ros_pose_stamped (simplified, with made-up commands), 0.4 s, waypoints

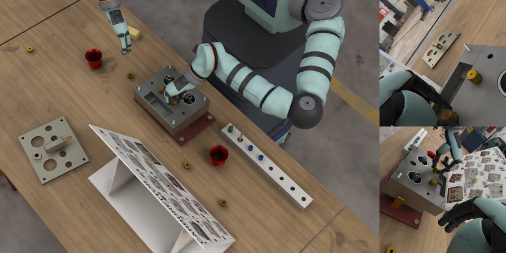R 475 -173 966, -1 1 -100, 36 93 0, 54, tips 13 6 105, 18 73 105, 3 72 105. L 478 63 917, 0 0 -100, -95 31 0, 4, tips 12 -27 104, 14 -50 106, 6 -38 58. Base. Camera 1048 630 2143, -38 -33 -86, -73 68 6
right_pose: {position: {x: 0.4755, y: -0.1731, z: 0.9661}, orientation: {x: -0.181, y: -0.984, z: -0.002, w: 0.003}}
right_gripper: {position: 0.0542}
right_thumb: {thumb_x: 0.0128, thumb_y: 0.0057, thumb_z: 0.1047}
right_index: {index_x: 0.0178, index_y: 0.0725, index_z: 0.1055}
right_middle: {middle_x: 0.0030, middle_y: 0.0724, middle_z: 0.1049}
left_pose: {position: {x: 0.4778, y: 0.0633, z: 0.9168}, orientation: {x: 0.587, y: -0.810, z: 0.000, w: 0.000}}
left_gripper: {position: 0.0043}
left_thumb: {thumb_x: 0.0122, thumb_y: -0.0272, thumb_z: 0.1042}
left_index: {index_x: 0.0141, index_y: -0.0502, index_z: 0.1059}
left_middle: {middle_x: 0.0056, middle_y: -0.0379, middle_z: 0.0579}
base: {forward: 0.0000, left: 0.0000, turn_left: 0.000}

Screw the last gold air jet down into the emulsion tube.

right_pose: {position: {x: 0.4756, y: -0.1729, z: 0.9661}, orientation: {x: -0.181, y: -0.984, z: -0.002, w: 0.003}}
right_gripper: {position: 0.0544}
right_thumb: {thumb_x: 0.0130, thumb_y: 0.0058, thumb_z: 0.1047}
right_index: {index_x: 0.0177, index_y: 0.0729, index_z: 0.1054}
right_middle: {middle_x: 0.0031, middle_y: 0.0723, middle_z: 0.1048}
left_pose: {position: {x: 0.4780, y: 0.0641, z: 0.9165}, orientation: {x: 0.587, y: -0.810, z: 0.000, w: 0.000}}
left_gripper: {position: 0.0000}
left_thumb: {thumb_x: 0.0102, thumb_y: -0.0407, thumb_z: 0.1012}
left_index: {index_x: 0.0173, index_y: -0.0370, index_z: 0.1019}
left_middle: {middle_x: 0.0056, middle_y: -0.0380, middle_z: 0.0573}
base: {forward: -0.0002, left: 0.0000, turn_left: 0.000}
